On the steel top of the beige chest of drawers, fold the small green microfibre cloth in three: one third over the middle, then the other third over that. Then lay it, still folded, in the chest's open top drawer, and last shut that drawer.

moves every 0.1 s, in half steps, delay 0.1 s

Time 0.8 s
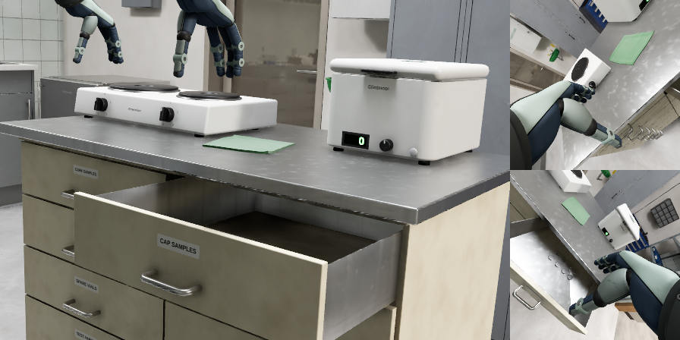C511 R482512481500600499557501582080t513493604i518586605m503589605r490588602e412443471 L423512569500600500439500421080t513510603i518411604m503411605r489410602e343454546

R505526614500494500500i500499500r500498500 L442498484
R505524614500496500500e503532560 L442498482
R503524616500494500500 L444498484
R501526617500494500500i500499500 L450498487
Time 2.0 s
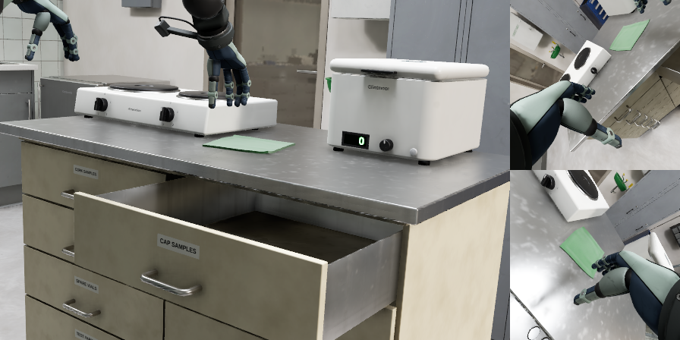C511 R485530555498600497547504588050t513513608i518573607m503579605r490581602e419465499 L405511563500600500439500421080t513510603i518411604m503411605r489410602e325449549

R511538565t499482499i500509499m500502500
R511538547t499489498i501499498m500491500r500485500
R509530529502500500500t500501498i500494499m500491500r500488500
R506520515t500500498i500498499m500496500r500495500
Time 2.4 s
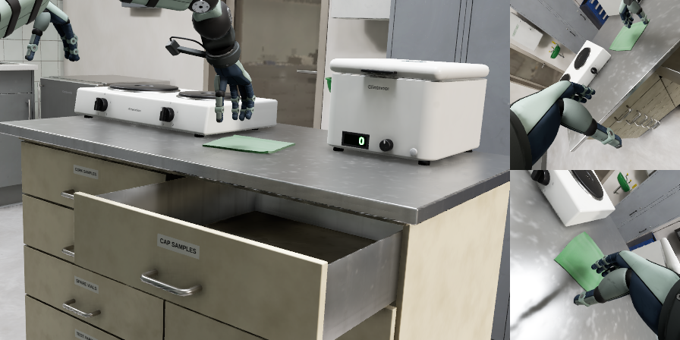C511 R488539569498600496546504589050t513509606i518571606m503573606r490574602e428475503 L405511563500600500439500421080t513510603i518411604m503411605r489410602e325449549

R503510506t500492499i500507500m500506500r500506500
Rt500489500i500510500m500509500r500510500
Rt500491500i500509500m500508500r500508500
hold
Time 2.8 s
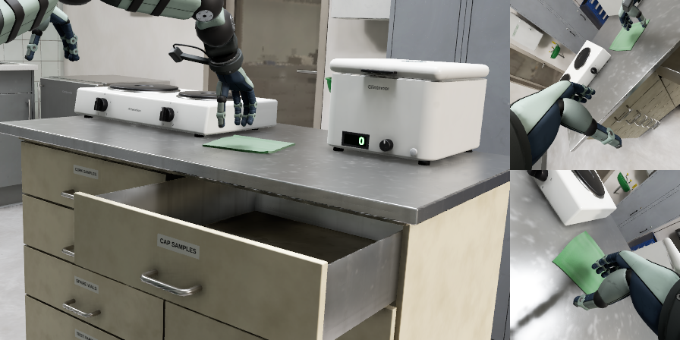C511 R489541570498600497546504589062t513502605i518577606m503577606r490578602e430479504 L405511563500600500439500421080t513510603i518411604m503411605r489410602e325449549

R498498498
hold
Rm500501500
L496498496
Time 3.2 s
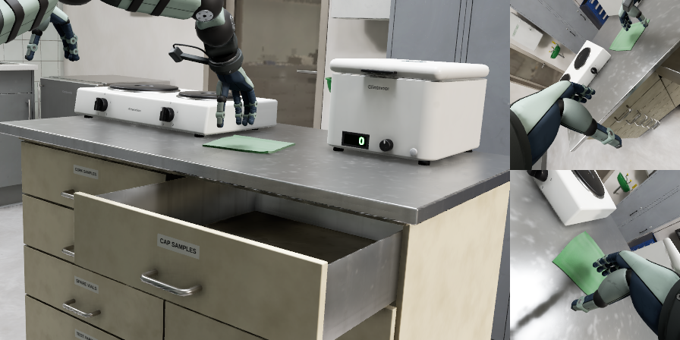C511 R489541570498600497546503589069t513498605i518580606m503580606r490581602e430479504 L405511563500600500439500421080t513510603i518411604m503411605r489410602e325449549

hold
hold
hold
R496508500
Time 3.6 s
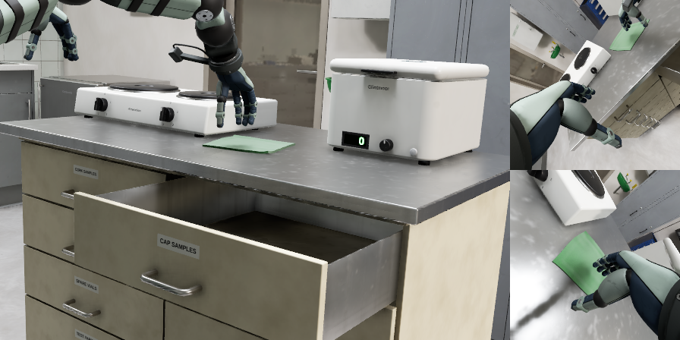C511 R489541570498600497546503589070t513498605i518580606m503581606r490581602e430479504 L404511563500600500439500421080t513510603i518411604m503411605r489410602e325449549

R494518503500502500500
R492530505
R492536505500504500500
R494536503
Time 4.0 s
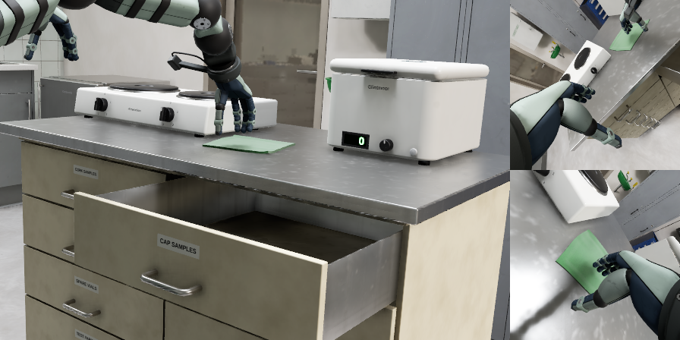C511 R489546571498600497547504588070t513498605i518581606m503581606r490581602e430480505 L404511563500600500439500421080t513510603i518411604m503411605r489410602e324449549

R494530501
R496520498
R498510498
R498504498
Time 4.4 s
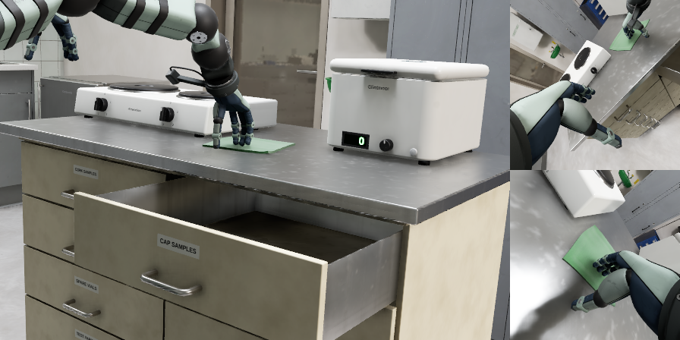C511 R488552572498600497548504588070t513498605i518581606m503581606r490581602e429483507 L404511563500600500439500421080t513510603i518411604m503411605r489410602e324449549

hold
hold
hold
hold
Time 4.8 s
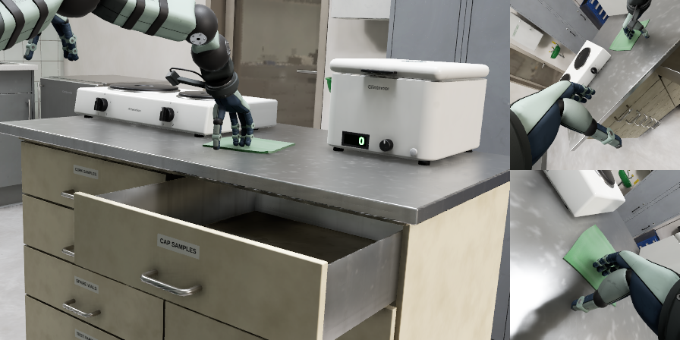C511 R488552572498600497548504588070t513498605i518581606m503581605r490581602e429483507 L404511563500600500439500421080t513510603i518411604m503411605r489410602e324449549

hold
R496498496
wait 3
R498502498m500500499
R498506498
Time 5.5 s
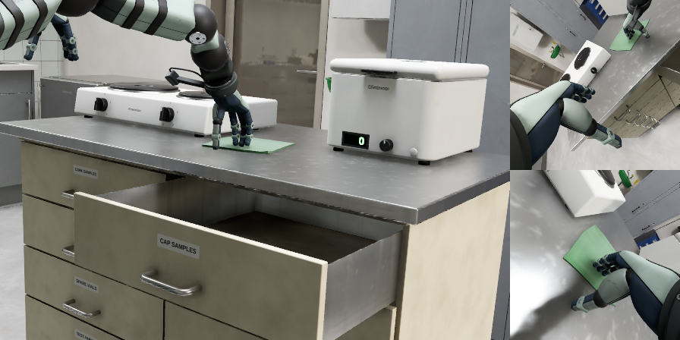C511 R488552572498600497548504588070t513498605i518581606m503581605r490581602e428483507 L404511563500600500439500421080t513510603i518411604m503411605r489410602e325449549

hold
hold
hold
R495504492m500499501
R490504487500502500500
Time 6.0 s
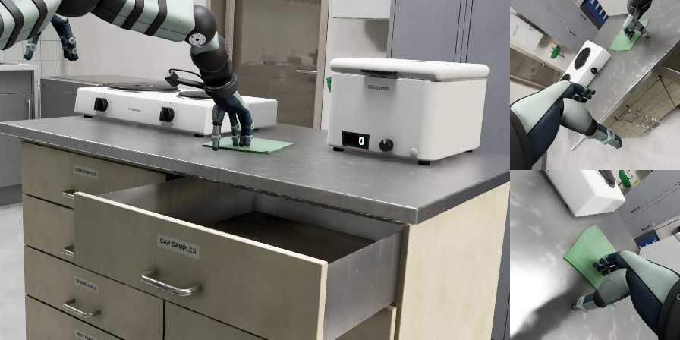C511 R488552572498600497548503588070t513498605i517581605m503581604r490581602e428483507 L404511563500600500439500421080t513510603i518411604m503411605r489410602e325449549

R481502474500504500500e471490511
R472502463498506500500i500498500e461476508
R462502452498506500500e460460498
R460502444498506502500e462452488
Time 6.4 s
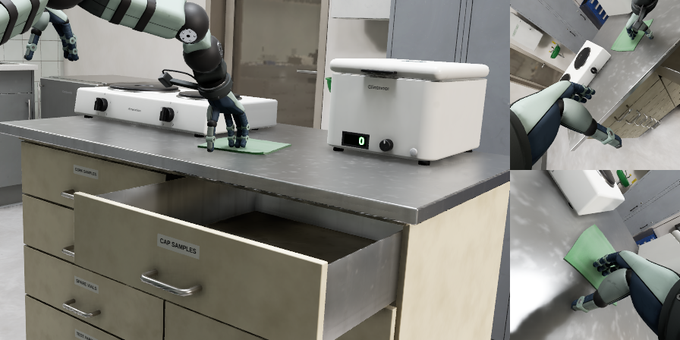C511 R485552567499600498550502586071t513498605i517581605m503582605r490581602e422479508 L404511563500600500439500421080t513510603i518411604m503411605r489410602e325449549

R457502442498506502500m500498501e468452481
R457502442498508502500e471452477
R457504442498508500500e475454473
R458504444498508500500i501499500e481456470
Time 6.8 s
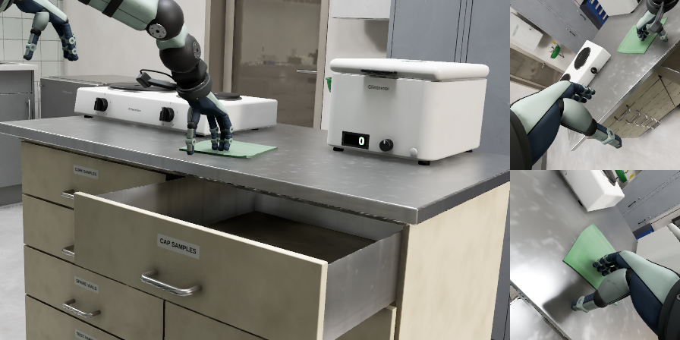C511 R476552556498600498554503584070t513498605i517580605m503581605r490581602e414468505 L404511563500600500439500421080t513510603i518411604m503411605r489410602e325449549

R458504444498506502500e488456465
R460504444498506502500e492460463
R462504448498506502500m500497500e494466464
R467504455498506502500e496472468
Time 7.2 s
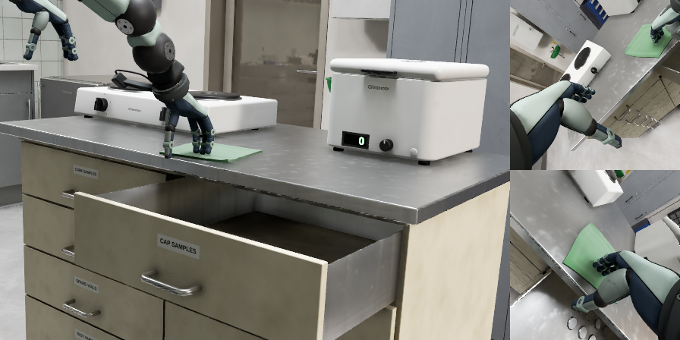C511 R468552545499600498559502581070t513498605i518580605m503581605r490581602e410458497 L404511563500600500439500421080t513510603i518411604m503411605r489410602e325449549

R477504470i500501500e504482477
R488502483i500499500m500497500r500499500e508490485
R497492494i499498500m500499500r500497500e510492485
R504480502500502500500t500508501i499494501m500497500r500494500e508490483
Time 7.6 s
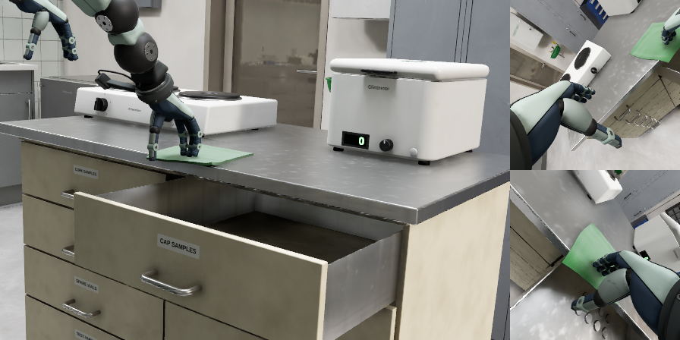C511 R463552539499600498561502580069t513498605i518580605m503580605r490580602e409453491 L404511563500600500439500421080t513510603i518411604m503411605r489410602e325449549

R513466513504502498500t500502500i500497500m500497500r500499500
R516458520508500495500t500504499i500495500m500494500r500497500
R516464518507500493500t500505499i500493499r500496500
R513476513t500508499i500495500m500495500
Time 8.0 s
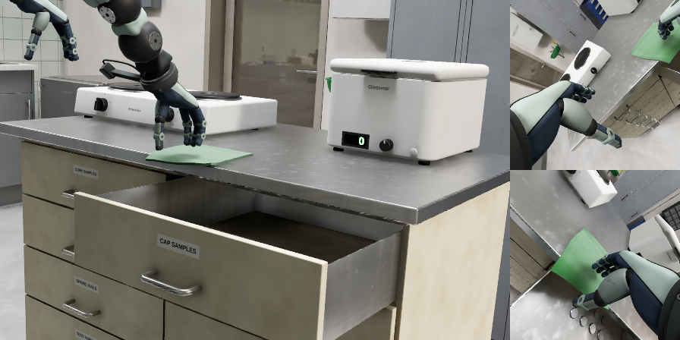C511 R466546541500600501561499579061t513502605i518575605m503576605r490577602e410451488 L404511563500600500439500421080t513510603i518411604m503411605r489410602e325449549

R507488507502500498500t500504500i500495500m500495500r500496500
Rt500505500m500495500r500495500
Rt500507500i500495500m500498500
Rt501517498i500490499m500497499
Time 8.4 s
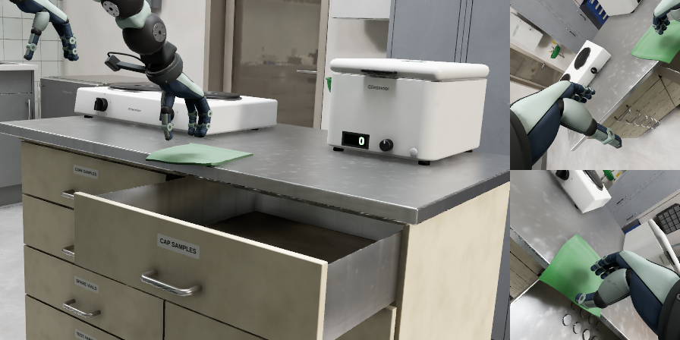C511 R468543543502600503561497579048t513508604i517569605m504570605r490571602e410451488 L404511563500600500439500421080t513510603i518411604m503411605r489410602e325449549

Rt500501500i501500500m500499500
R497502494508498497500t500496500i500503500
R495508489515494494500t499493501i500504501m500499501r500498500
R492516479529490489500t500493500i500505500m500502500r500502500
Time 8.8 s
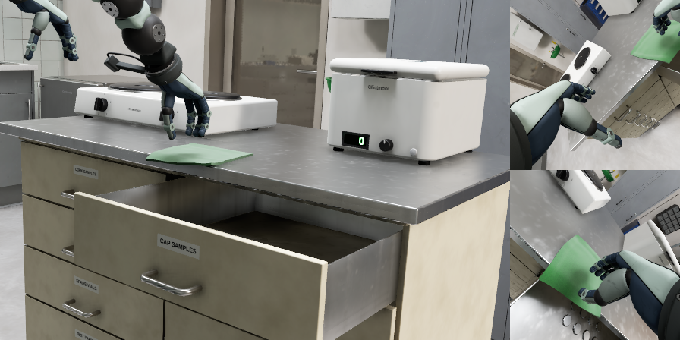C511 R468543543503600505561494579039t513515604i518565605m504568605r490569602e410451487 L404511563500600500439500421080t513510603i518411604m503411605r489410602e325449549

R491522471541486485500t500498500i500502500m500501500r500501500
R488530469546484483500t500495500i500505500m500504500r500504500
R489536473548484483500t500495500i500505500m500505500r500505500
R496538486544488483500
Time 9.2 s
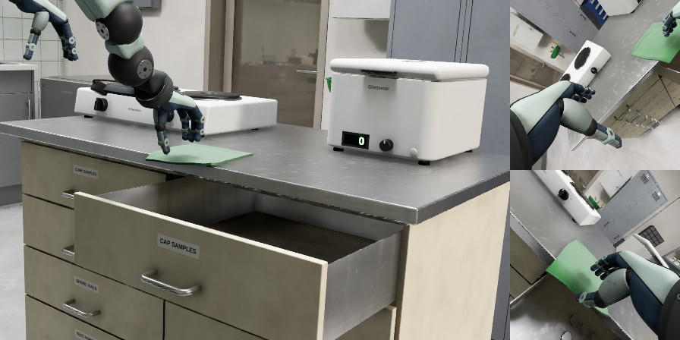C511 R466548539511594532551467580047t513510604i518569605m504569605r490570602e422452482 L404511563500600500439500421080t513510603i518411604m503411605r489410602e325449549

R508536499536494484500
R514524515523498489500
R515510523511500495500t500501500i500498500m500498500r500499500
R509500523t500505500m500499500r500498500
